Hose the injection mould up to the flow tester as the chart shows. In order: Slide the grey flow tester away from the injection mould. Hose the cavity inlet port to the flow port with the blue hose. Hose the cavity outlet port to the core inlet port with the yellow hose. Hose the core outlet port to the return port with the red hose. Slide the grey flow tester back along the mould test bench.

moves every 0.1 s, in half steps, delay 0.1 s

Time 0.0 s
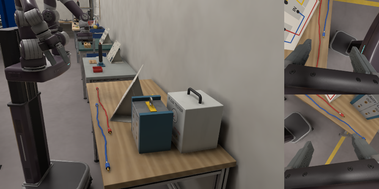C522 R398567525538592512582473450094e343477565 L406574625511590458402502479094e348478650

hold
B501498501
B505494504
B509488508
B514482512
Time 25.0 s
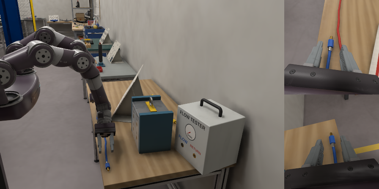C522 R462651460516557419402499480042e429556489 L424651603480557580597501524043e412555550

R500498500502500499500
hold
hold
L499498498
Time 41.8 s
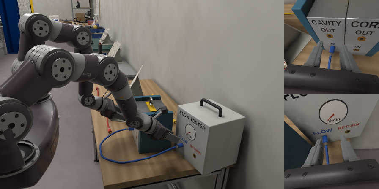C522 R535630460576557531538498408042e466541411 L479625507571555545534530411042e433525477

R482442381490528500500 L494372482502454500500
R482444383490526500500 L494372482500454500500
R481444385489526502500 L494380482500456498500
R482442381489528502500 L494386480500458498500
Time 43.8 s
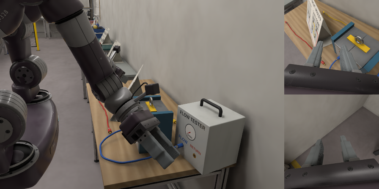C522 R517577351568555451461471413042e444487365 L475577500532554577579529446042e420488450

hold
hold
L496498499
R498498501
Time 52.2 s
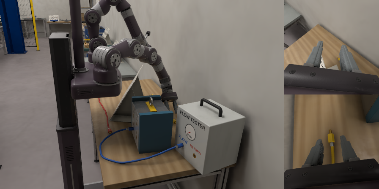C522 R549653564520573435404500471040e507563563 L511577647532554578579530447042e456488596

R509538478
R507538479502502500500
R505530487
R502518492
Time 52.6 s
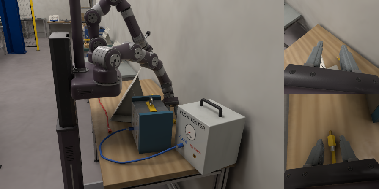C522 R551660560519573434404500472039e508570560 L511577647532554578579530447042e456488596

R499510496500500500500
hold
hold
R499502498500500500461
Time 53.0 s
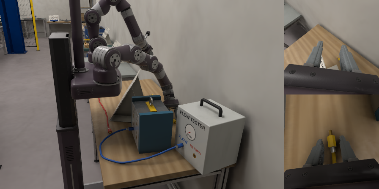C522 R551663559519573434404500473039e508573560 L511577647532554578579530447042e456488596

hold
hold
hold
hold
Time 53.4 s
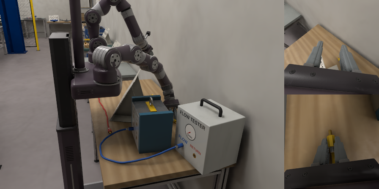C522 R552663559519573434404501473017e508574560 L511577647532554578579530447042e456488597

hold
R497502495501500502500
hold
hold
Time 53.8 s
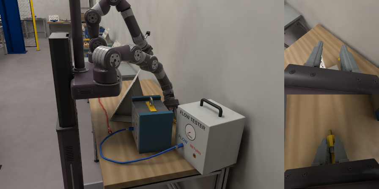C522 R552663559519573435404500472017e508573560 L511577647532554578579530447042e456488596

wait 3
R497492493
R499480487500498500500 L500500498
R504466484500492500500 L510506500500494498500
R502458482500486500500 L524518504499488496500
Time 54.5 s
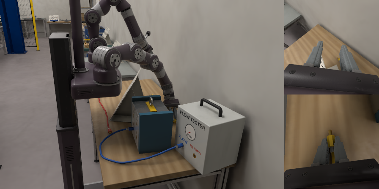C522 R552661558519573435404500472017e509570559 L512577647532554578579530447042e456488597

R504464484500470500500 L543538508496480491500
R502476490498454501500 L557558511497472487500
R501484494498446500500 L561578512497468485500
R499490498500442500500 L557594509495464485500
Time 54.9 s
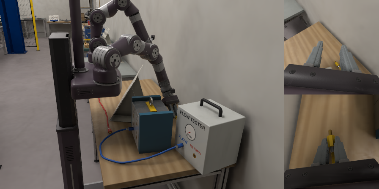C522 R553655555533573441413500451017e508556559 L521586650523554581588524459042e471496598

R496492499500438500500 L546604505495464485500
R496492501500438500500 L533610500497466485500
R494492501500444500500 L516618493497466485500
R493494503500450500500 L504622491497466487500
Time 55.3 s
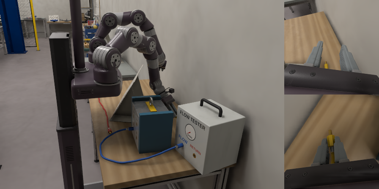C522 R552653555556573462444500417017e503547557 L532608652505555583598513485042e493518599

R495496503502464500500 L493618488499468487500
R498498501502478500500 L481616485498470489500
R498498500500488500500 L473610483498474489500
L471598483498476491500
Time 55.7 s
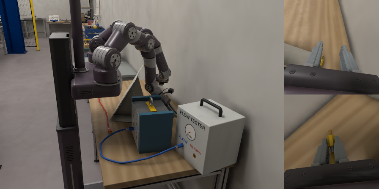C522 R551652556565574480470500405017e501544553 L531634650488556582599505511042e503543599

L475574486499482494500
L481544492499490496500
L489520495
hold
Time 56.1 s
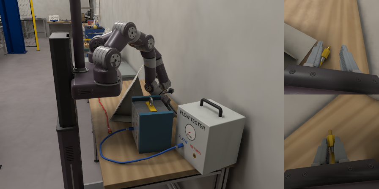C522 R551652556565573481471500404017e501544552 L526651647479557580597500525042e505558598

hold
hold
L497500495500506500497
L496504493500516500500
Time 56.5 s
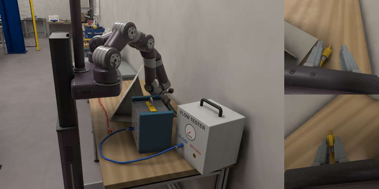C522 R551652556565573481471500404017e501544552 L526652647480557579597500525042e505559598

L492510492500530498500
L488516489500538498500
L489524495498532500500e494506499
L491532504498522500500
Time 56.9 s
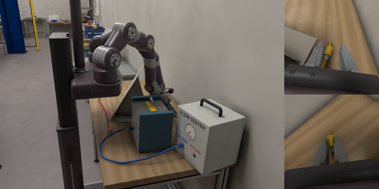C522 R551652556565573481471500404017e501544552 L525654646496557582600499505039e502558596

L496532509500512500500
L500528510
L499516504
L498506500500500500461
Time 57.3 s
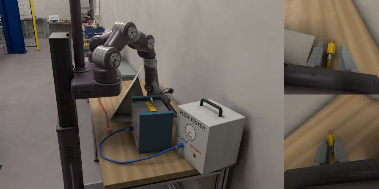C522 R551652556565573481471500404017e501544552 L524662647505557582600500494039e502563598

hold
hold
L498504501
R500498500
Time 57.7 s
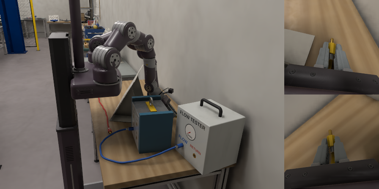C522 R551652556565573481471500404017e501544552 L524662647505557582600500494017e502564598

hold
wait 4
R504486501500498500500 L498496501
R508468502498496500500 L498484500
R514442503499492498500 L503458497
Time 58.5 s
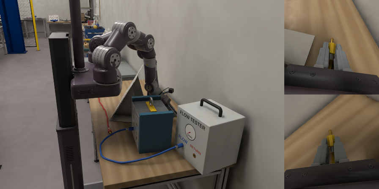C522 R552651556565573481472500404017e501543552 L524662647505557582600500494017e502563598

R522418503497486497500 L508436492500504500500
R525402500497484497500 L520420486500512502500
R524394495495484495500 L536410480498520501500
R521386489495484495500 L548406472498526501500
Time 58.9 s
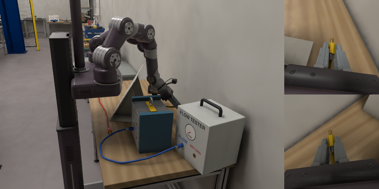C522 R556635557568572486481499402017e500529547 L527650646509558581599500489017e501551597

R514384485493482494500 L551406467497532503500
R507388477491482494500 L550404462499536504500
R501390471492484492500 L543400457499538504500
R492394465492484492500 L533398454499538504500
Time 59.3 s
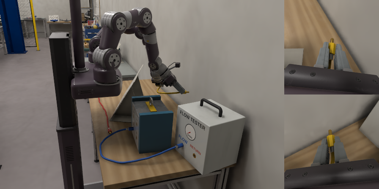C522 R560610554573568493495495400017e494509536 L537629639526560575594502466017e497531594

R484398461492484492500 L526396451501540504500
R481404460492484492500 L515392446503544505500
R478416462492486492500 L501394443503544507500
R482440471493490494500 L489400444505544505500
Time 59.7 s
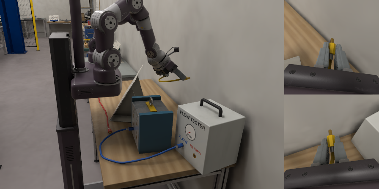C522 R557588546577563499508489401017e482494522 L543607628546561564579505439017e485510591

R490464481495494497500 L480404444507546506500
R496484493 L473416448507542506500
L469428456507536506500
Re498500500 L475448467505528503500e442458501
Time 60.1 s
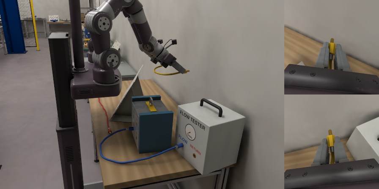C522 R554579541579561501513485402017e475488515 L538586615562561549554511417017e465494590

L483468477503518503500
L493484488502508500500
hold
hold
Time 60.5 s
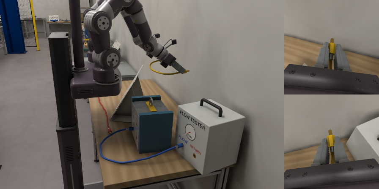C522 R554579541579561501513485402017e475489516 L534579610568561541541515410017e456488590

R498498500
hold
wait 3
R498498501
hold
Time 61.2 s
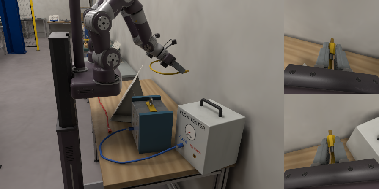C522 R554579541579561501513485402017e475489515 L534579610568561541541515410017e456488590

hold
hold
B498500499
B491501496
B480502492
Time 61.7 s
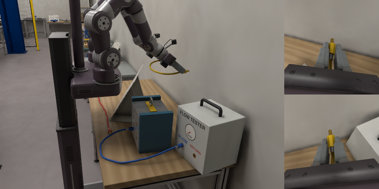C522 R554579541579561501512485402017e475489515 L534579610568561541541515410017e456488590

B470503489
B461504485
R490496498 B453506482
L496498499500502500500 B446507479
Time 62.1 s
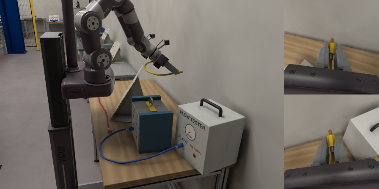C522 R542579535579561498509485401017e461488511 L524579604569561539538515409017e444487587

B441507477
B436507475
B435508475
B435508474
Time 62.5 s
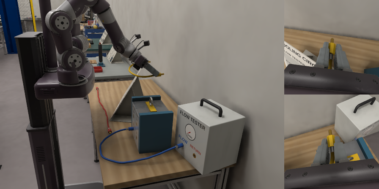C522 R515579524579561493502485401017e434489506 L503579594572561533531515406017e422487583

B436508475
B438508476
B443507478
B449506480
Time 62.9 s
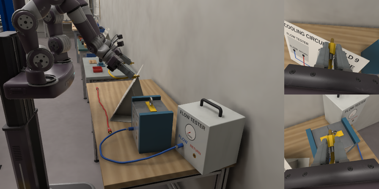C522 R484579513578561487495485401017e403489502 L477579584575561528524515404017e397488580

B456505483
B464504486
B474503490
B485502494
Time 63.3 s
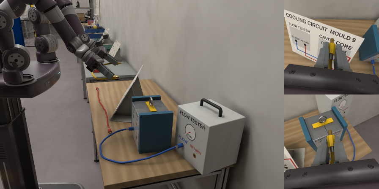C522 R462579507577561483489485402017e380489501 L459578579576560524519515403017e379488578

hold
hold
hold
L500498500
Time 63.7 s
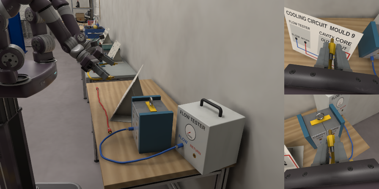C522 R459579507577561482488485402017e376489501 L456579578576561523518515403017e376488578

hold
hold
hold
hold
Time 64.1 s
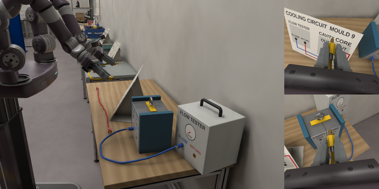C522 R459579507577561482488485402017e376489501 L457579578576561523518515403017e376488578

R500500498 L500500498
R502510494500498500500 L502508488
R506522486498496502500e524508504 L506520472498500498500
R516542472498494502500e546516503 L513540446496500498500
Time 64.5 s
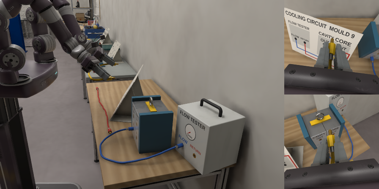C522 R459580506577561482489485402017e377489501 L457580577576561523518515403017e377488578

R523564460496492502500e562530497 L521558426496500498500
R529578450496490504500 L525568414496500496500
R531586444496490504500 L525570410494500496500e561558427
R529590442494490504500 L523574404492500496500
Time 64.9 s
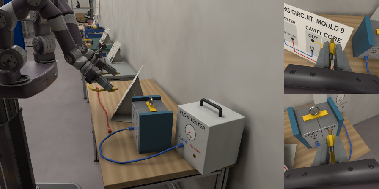C522 R465593498576563484495482402017e389496500 L462591563577560523519512403017e387498567

R527590444494490504500 L525576404492502496500
R527592444494488504500 L525576404494502496500
R529592442494488504500 L523574404494502496500
R529592442494488504500 L523574404492500496500
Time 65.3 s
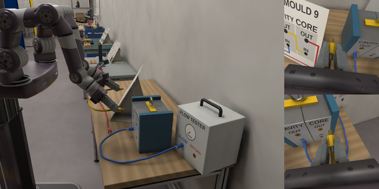C522 R472614485575565488503478403017e404512492 L468608542578559521520508402017e398513550

R529588444494490506500 L523572408492500496500
R529590444494490506500 L523568412492502496500
R527588446494490504500 L521560420494502496500
R525580450494490502500 L513544442
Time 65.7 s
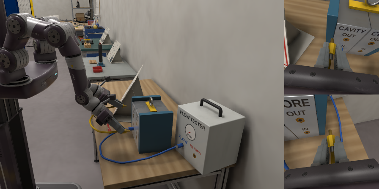C522 R480635472573568491513474404017e415530481 L473624521579558519521503402017e402533536

R521566456494492502500 L507526464496502498500
R514548470496494502500 L502512484
R508526482498496502500 L498502498
R504508492 L498496502
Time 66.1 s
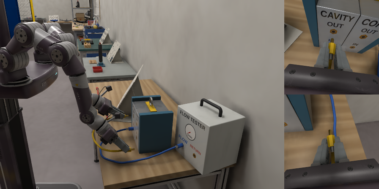C522 R485650462571570493520471406017e420545473 L476632512580557518521501402017e402543532

hold
R498498502
hold
hold
hold
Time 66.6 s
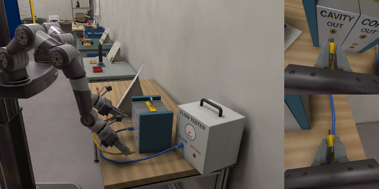C522 R486652461571570494520471407017e420547472 L476632512580557517521500402017e402543532

L498498504
R498496504
hold
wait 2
L508500504
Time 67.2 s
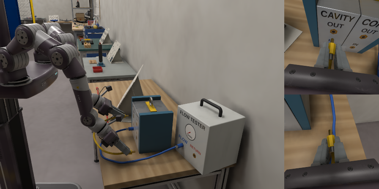C522 R486652461571570494520471407017e420547472 L476632512580557517521500402017e402543532

L518502504
L520502506498498498500
L520500506
L518498506
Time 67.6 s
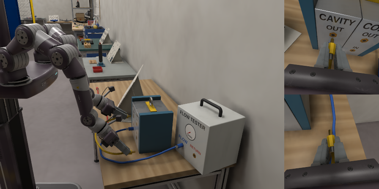C522 R486652461571570494520471407017e420547472 L480633513580557518522500402017e404545533

L514498506
L514498506
L512498504
L506496504
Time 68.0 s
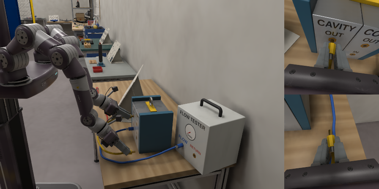C522 R486652461571570494520471407017e420547472 L484633513580557518522500402017e406547534

hold
hold
L508498504
L516498506
L520498508
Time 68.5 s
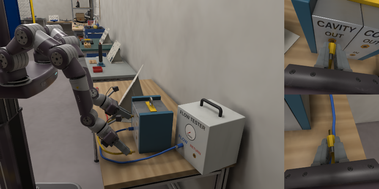C522 R486652461571570494520471407017e420547472 L485633513580557518522500402017e407547534

L522496508
L528498510
L530498510
hold
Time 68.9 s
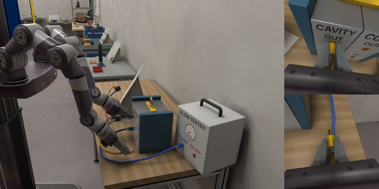C522 R485652461571570494520471407017e420547472 L487633514580558517521500402017e408548535

L516496506
L504496504
L494496500
L492496500
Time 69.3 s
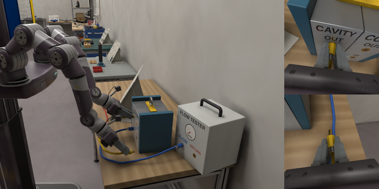C522 R486652461571570494520471407017e420547472 L487633514580558517521500402017e408547535

L492496500
hold
hold
hold
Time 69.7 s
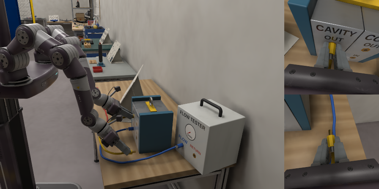C522 R486652461571570494520471407017e420547472 L487633514580557518522499402017e408548535

hold
L496496502
hold
hold
hold
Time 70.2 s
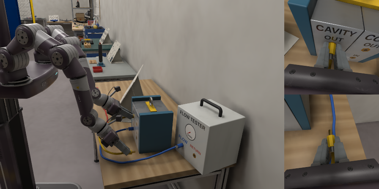C522 R486652461571570494520471407017e420547472 L487633514580557518522499402017e408548535

L498498502
hold
hold
hold
L498498502500500500525
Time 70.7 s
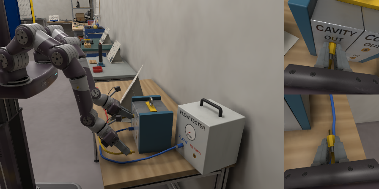C522 R486652461571570494520471407017e420547472 L487633514580557518522500402017e408548535

hold
hold
hold
L496496502
L490490500
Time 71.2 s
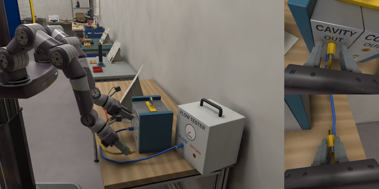C522 R486652461571570494520471407017e420547472 L487633514580557518522500402042e408548535

L482480498
L476464496
L470448500
L464436515502496500500
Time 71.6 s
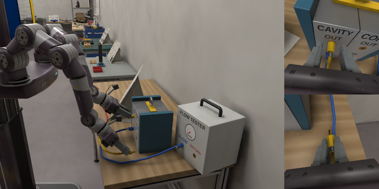C522 R486652461571570494520471407017e420547472 L484629513581557517521499402042e406543534

R496496508 L461434535504494502500
R492496524 L459440565506490504500
R489496544 L461446595508486504500
R483496570 L464450613508484504500
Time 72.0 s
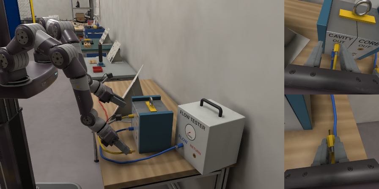C522 R485652463571570494520471407017e420547473 L475615521579557522525502403042e401527538

R479496588 L462454619508482506500
R475498594498500500500 L462454621510482506500
R477498588 L462454619510482504500
R483498564 L462454617510482504500
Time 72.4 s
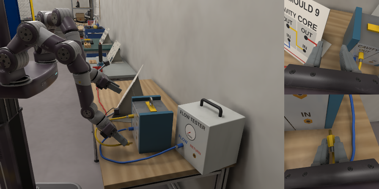C522 R481652481571570493520470407017e421545486 L468605545574558533535508407042e397513549

R489498538 L462454619510480506500
R494498516 L460454621510480506500
L460452621510482504500
L460452621510482504500
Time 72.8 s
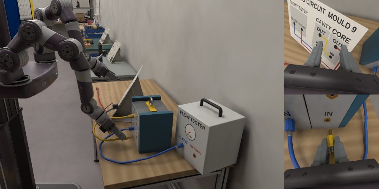C522 R479652490571570493520470407017e420544493 L459596570567558546546515413042e393502561

L460454619510482506500
L460452619510482506500
L460452619510482504500
L462456611510482504500
